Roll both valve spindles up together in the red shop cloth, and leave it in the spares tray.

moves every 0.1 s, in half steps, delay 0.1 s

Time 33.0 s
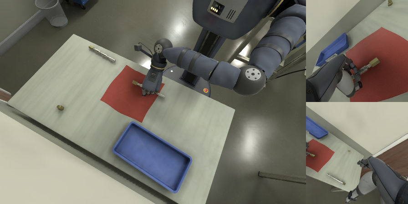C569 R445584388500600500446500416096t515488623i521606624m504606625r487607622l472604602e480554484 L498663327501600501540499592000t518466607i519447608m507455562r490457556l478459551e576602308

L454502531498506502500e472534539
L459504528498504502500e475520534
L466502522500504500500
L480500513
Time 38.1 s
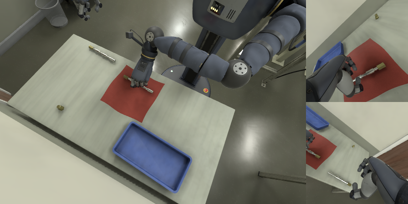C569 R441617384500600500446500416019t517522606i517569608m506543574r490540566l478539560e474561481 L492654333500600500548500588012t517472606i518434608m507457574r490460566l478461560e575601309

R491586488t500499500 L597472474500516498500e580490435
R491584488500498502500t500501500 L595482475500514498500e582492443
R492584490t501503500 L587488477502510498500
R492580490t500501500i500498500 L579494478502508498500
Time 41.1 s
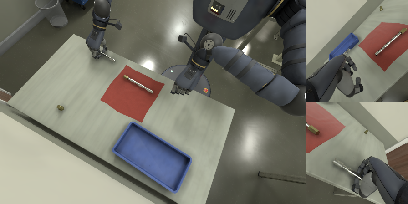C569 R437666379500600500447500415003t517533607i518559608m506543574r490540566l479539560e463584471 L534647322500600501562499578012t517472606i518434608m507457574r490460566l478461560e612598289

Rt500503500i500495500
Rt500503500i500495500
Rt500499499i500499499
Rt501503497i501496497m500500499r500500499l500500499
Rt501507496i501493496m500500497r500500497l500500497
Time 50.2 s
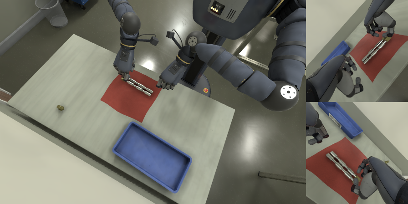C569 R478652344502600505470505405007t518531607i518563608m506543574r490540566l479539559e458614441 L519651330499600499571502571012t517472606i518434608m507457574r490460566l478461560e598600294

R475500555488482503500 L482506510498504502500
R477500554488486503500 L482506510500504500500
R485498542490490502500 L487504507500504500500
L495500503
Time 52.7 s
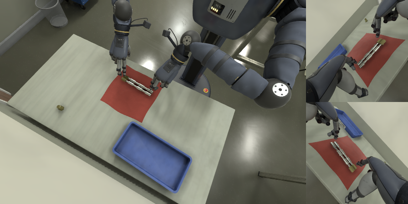C569 R473651355499600496481496402096t516488623i523602626m506607625r490540566l479539559e459601459 L515652332498600498573503568093t517508624i522396625m506404625r490460566l478461560e595601295

Lt498504499m500490500
Lm500493500
hold
hold
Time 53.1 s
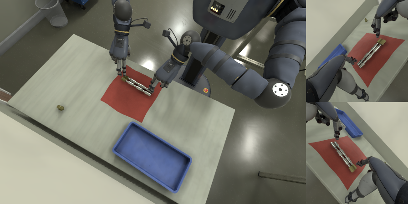C569 R473651355499600496481496402096t516488623i523602626m506607625r490540566l479539559e459601459 L515652332498600498573503568096t515512623i524394624m506394626r490460566l478461560e595601295

R500504500t499514502i500494500m500491500 L500504500t500488501i500508501m500508500
R498510500t499517502i500491500m500488500 L502510500t500484501i500512501m500512500
R498514498t500515501i500491500m500488500 L502514500t500486501i500513501m500511500
R500516498t500510500i500491499m500488500 L500514500t500488500i500511500m500511500
R502516498t500510499i500490499m500488500 L500516500t500487500i500511500m500512500
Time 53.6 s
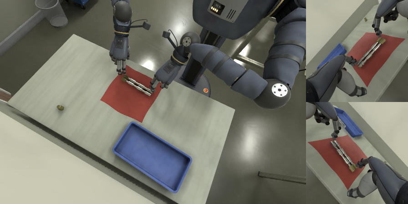C569 R472654355499600496481496402073t515505625i523592626m506594625r490540566l479539559e459602459 L515654332498600498573503568074t515496625i524408626m506406626r490460566l478461560e595602296

R500516498t500512500i500490500m500488500 L500516500t500487500i500510500m500512500
R500514500t500511500i500488500m500488500 L500514500t500489500i500511500m500512500
R500512500t500510500i500488500m500488500 L500510500t500491500i500512500m500512500
Rt500505500i500492500m500492500 Lt500496500i500508500
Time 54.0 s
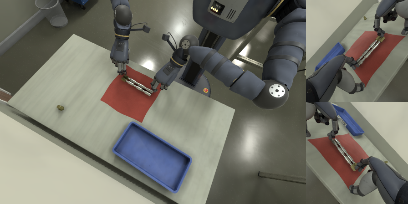C569 R472657355500600496481496402044t515518625i523577625m506578625r490540566l479539559e460603459 L515657332498600498573503568044t515481625i524422626m506422626r490460566l478461560e595603296

R500502500t500505499m500497499r500500499 L500502500t500494499i500504499m500504499r500500499l501500499
Rt500501500i500497500m500497500r499500500 Lt500499500i500504500m500503500r499500500l501500500
Rt500503499 L500500500t500496499i500504499m500503499
Rt501513497i500492498m500492498r500500498l500501498 Lt501486497i499509499m500508498r500500498l500499498
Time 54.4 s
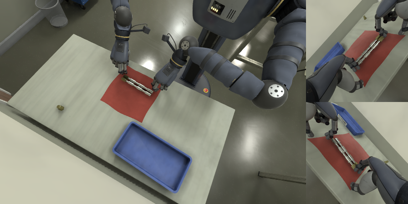C569 R472658355499600496481496402033t515523624i523571625m506571625r490540565l479539559e460604459 L515658332498600498573503568032t515476624i524430625m506429625r490460566l479461559e595603296

Rt500501500i500499500m500499500r500500501l501500500 Lt500498500i500501500m500501500r501500500l500499500
R500504502t500504500i500497500m500497500r501500500l501500500 L500504500t500502501i500500501m500501501r500500501l500500501
R500508502t499496502i500501501m500500501r500500501l500500501 L500508502t500499500i500501500m500501500r500500501l500500501
R500512502t500506499i500497499m500497499 L499512504t501487497i499507498m500507498r500500497l500500498
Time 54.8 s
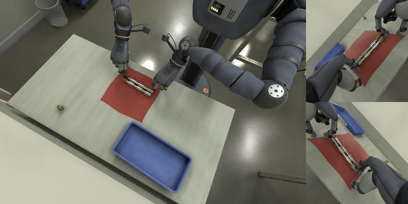C569 R472658355499600496481496402023t515529623i523567625m506567625r490540565l479539559e460604459 L515658332498600498573503568024t515472624i523433625m506432625r490460566l479461559e595604296

R500514502t500498500i500501500m500501500 L499514504t500502500i501500500m500501500r500499500l501500500
R501514504m500501501 L500514502i501497501m500498501r500500501l500500501
R500512502t500496501i500501501m500501501 L500512502t499509502
hold
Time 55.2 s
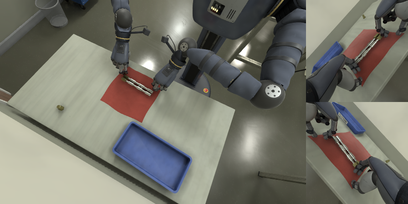C569 R472661355500600496481496402024t515528624i523567625m506567625r490540566l478539559e460604459 L515661332498600498573503568022t515471624i524434625m506434625r490460566l479461559e595605297

L500502500
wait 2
R500504500t500504500i500494500m500495500 Lt500496500i500505500m500504500
R500504498 L498504498
R499504496t500504500i500494500m500495500 L497502497t500496500i500506500m500504500
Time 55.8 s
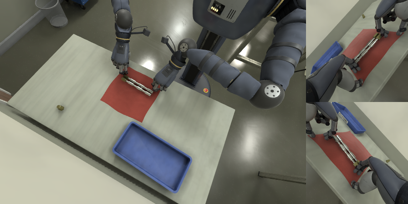C569 R472661355499600496481496402020t515528624i523563626m506564625r490540566l478539559e460604459 L515662333498600498573503568021t515471624i524436626m506435625r490460566l478461560e595606297

Rt500504500i500494500m500495500 L497502495t500496500i500506500m500504500
R499504494i500494500m500495500 Li500506500m500504500
Rt500504500i500494500m500495500 L497502495t500496500i500506500m500504500
R499504496t500504500i500494500m500495500 L495502495t500496500i500506500m500505500
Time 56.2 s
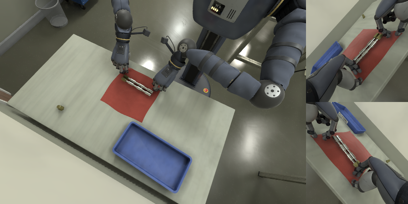C569 R472661355499600497481496402010t515532624i523556626m506558625r490540566l478539559e460605458 L514662332498600498573503568011t515468624i524443626m506440625r490460566l478461560e595605297

R499504496t500505500i500493499m500495500 Lt500496500i500506499m500505500
R499504494t500505500i500493498m500495500 L497502497t500495500i499507499m500505500
R499504494t500505500m500494500 Lt501495500m500505500
Rt500505500m500494500 L497502497t501495500i500504499m500505500
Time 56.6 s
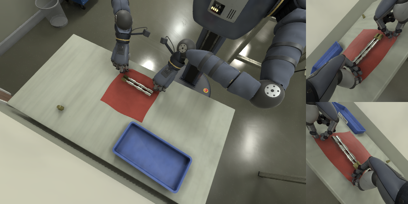C569 R472661354499600496481496402000t515537625i524548625m506552626r490540566l478539559e460606457 L513662332498600498573503568000t515463625i524451625m506446625r490460566l478461560e594605297

R499504496t500506500 L497502497t500495500m500505500
Rt500508499 Lt500494500m500505500
Rt501507498i499500500m500496498 Lt500493500
Rt501512496i499498499m499493496r500500499l501500499 Lt500492499
